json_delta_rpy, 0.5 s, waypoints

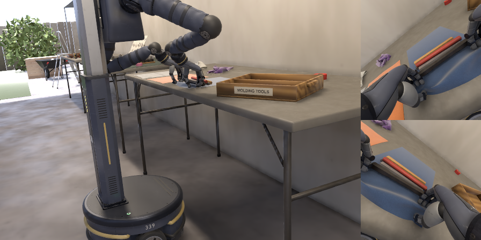R 355 -100 815, 3 7 -100, 100 -3 3, 27, tips 15 26 124, 21 68 125, 4 68 125, -12 68 122, -28 71 109. L 357 92 814, 3 -7 -100, -100 3 -3, 18, tips 16 -33 122, 21 -65 124, 4 -68 124, -13 -65 122, -28 -67 109. Base. Camera -417 -1678 1086, 39 89 -25, 91 -42 -8

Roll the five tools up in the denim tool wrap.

{"right": {"position": {"x": 3.5, "y": -1.1, "z": -4.4}, "rotation": {"roll": -0.2, "pitch": -0.1, "yaw": -0.1}, "grip": 0.03, "thumb": {"thumb_x": 0.9, "thumb_y": 15.5, "thumb_z": -3.1}, "index": {"index_x": 0.0, "index_y": -9.2, "index_z": -1.5}, "middle": {"middle_x": 0.1, "middle_y": -5.2, "middle_z": -1.1}, "ring": {"ring_x": 0.0, "ring_y": -6.6, "ring_z": 0.0}, "little": {"little_x": 1.0, "little_y": -6.9, "little_z": 0.0}}, "left": {"position": {"x": 3.5, "y": -0.6, "z": -5.0}, "rotation": {"roll": 0.0, "pitch": 0.1, "yaw": 0.0}, "grip": 0.00, "thumb": {"thumb_x": 0.8, "thumb_y": -9.4, "thumb_z": -1.4}, "index": {"index_x": -0.8, "index_y": 6.7, "index_z": -0.9}, "middle": {"middle_x": 0.0, "middle_y": 7.2, "middle_z": -0.1}, "ring": {"ring_x": 0.0, "ring_y": 5.9, "ring_z": 0.0}, "little": {"little_x": -0.1, "little_y": 5.8, "little_z": 0.0}}, "base": {"forward": 0.1, "left": 0.0, "turn_left": 0.0}}
